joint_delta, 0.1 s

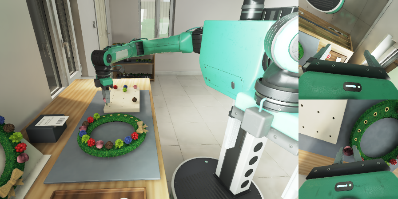R joints 76 47 -79 98 81 -92 38, 605 -257 116, -1 0 -100, -21 98 0, 29. L joints 85 82 -71 127 -82 102 -135, 417 401 253, 0 0 -100, 0 100 0, 110. Torso joints 604. Base. Camera 677 544 485, -32 -84 -43, -94 35 1

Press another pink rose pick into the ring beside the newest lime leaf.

R496461497468489505506471 B500500500
